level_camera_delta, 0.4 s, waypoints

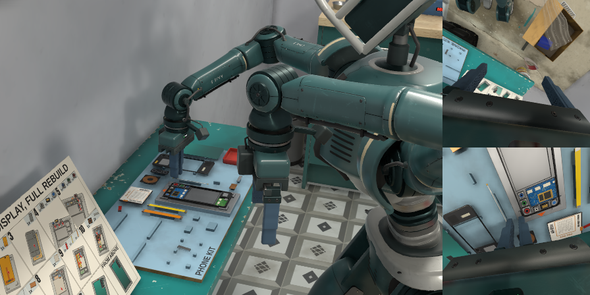R -85 791 1515, 0 100 0, -42 0 -91, 11. L 87 527 874, 0 100 0, 7 0 -100, 110. Base. Camera 1625, 2 43 90, 100 -4 0

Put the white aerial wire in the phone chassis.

R496512528500483501500 L500500500 B500500500
